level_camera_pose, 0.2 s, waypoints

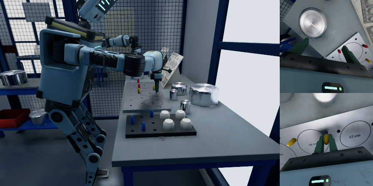R 112 337 986, 1 100 0, 4 0 -100, 16. L -29 218 1482, 13 99 11, 61 0 -79, 110. Base. Camera 406, 0 34 94, 100 1 0
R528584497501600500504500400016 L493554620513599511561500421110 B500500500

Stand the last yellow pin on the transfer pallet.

R528588497501600500504500400000
